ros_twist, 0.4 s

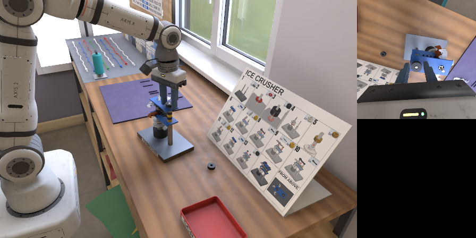R 514 63 195, 1 0 -100, -48 88 -1, 35. Camera 266 -694 643, 29 79 -54, 94 -35 0

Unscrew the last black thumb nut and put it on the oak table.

twist: {linear: {x: 0.001, y: 0.001, z: 0.000}, angular: {x: 0.01, y: 0.00, z: -0.13}}
gripper: {position: 0.000}
